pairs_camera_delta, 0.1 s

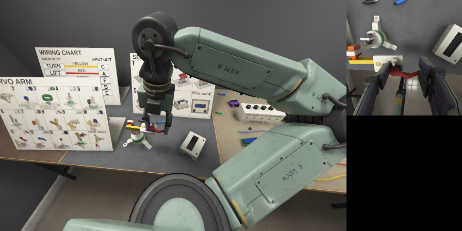R -53 31 383, -10 67 73, 99 14 1, 50. Base. Camera 480, 0 -67 -74

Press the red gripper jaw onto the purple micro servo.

position x=-5 y=-3 z=+0 rotation rx=+0.5 ry=+1.9 rz=-1.7 grip=-9 | base forward=+0 left=+0 turn_left=+0.0
